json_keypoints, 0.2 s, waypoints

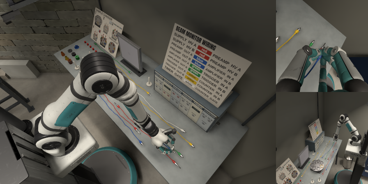R 440 -326 134, 18 -67 -72, -94 10 -33, 7, tips 0 -10 143, 9 -3 143, 5 8 143, -5 13 145, -12 -9 144. Base. Camera 186 -435 1064, 34 46 -82, 74 -67 -7
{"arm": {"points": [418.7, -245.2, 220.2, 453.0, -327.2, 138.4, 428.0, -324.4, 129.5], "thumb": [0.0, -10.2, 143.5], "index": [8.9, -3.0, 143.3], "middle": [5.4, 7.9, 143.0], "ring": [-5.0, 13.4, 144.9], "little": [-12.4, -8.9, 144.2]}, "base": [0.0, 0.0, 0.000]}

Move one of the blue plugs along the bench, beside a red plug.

{"arm": {"points": [404.1, -258.5, 183.1, 418.4, -344.6, 100.2, 399.8, -340.0, 94.6], "thumb": [0.0, -6.0, 140.8], "index": [0.6, -0.1, 138.4], "middle": [1.2, 0.7, 138.4], "ring": [-1.2, 1.7, 138.5], "little": [-2.9, -1.0, 137.8]}}
